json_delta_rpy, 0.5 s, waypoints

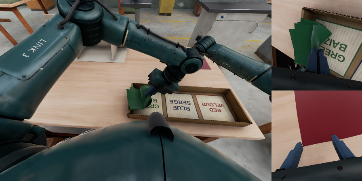R 673 -185 52, 57 5 -82, 9 -100 0, 70. L 379 4 75, -5 51 -86, 8 -86 -51, 4. Base. Head 10 52. Camera 103 13 445, 61 11 -79, 17 -98 0

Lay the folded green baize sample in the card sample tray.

{"right": {"position": {"x": 0.4, "y": 0.3, "z": 0.5}}, "left": {"position": {"x": 3.9, "y": -24.8, "z": -24.4}, "rotation": {"roll": -0.1, "pitch": -0.2, "yaw": -0.1}}, "base": {"forward": -0.3, "left": -0.1, "turn_left": 0.0}, "head": {"pan": -0.1, "tilt": 0.0}}
